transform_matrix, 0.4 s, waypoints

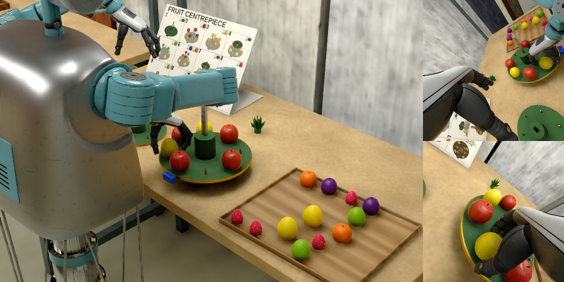R 372 19 940, 0 0 -100, 92 -39 0, 65, tips 15 6 125, 21 86 126, 4 86 125. L 459 240 1142, 0 0 -100, -53 85 0, 96, tips 15 12 123, 21 -106 124, 4 -106 125. Base. Camera -697 -1176 1897, 62 60 -51, 69 -73 -2
right matrix: 0.392 0.920 -0.002 0.372 0.920 -0.391 0.003 0.019 0.002 -0.003 -1.000 0.940; gripper: 0.065; thumb: 0.015 0.006 0.125; index: 0.021 0.086 0.126; middle: 0.004 0.086 0.125
left matrix: -0.846 -0.534 0.004 0.459 -0.534 0.846 -0.002 0.240 -0.003 -0.004 -1.000 1.142; gripper: 0.096; thumb: 0.015 0.012 0.123; index: 0.021 -0.106 0.124; middle: 0.004 -0.106 0.125
base: 0.000 0.000 0.000

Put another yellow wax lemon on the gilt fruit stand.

right matrix: 0.392 0.920 -0.002 0.372 0.920 -0.392 0.002 0.019 0.002 -0.002 -1.000 0.960; index: 0.021 0.087 0.125
left matrix: -0.843 -0.538 0.005 0.459 -0.538 0.843 -0.003 0.240 -0.003 -0.005 -1.000 1.142
base: 0.000 0.001 0.000
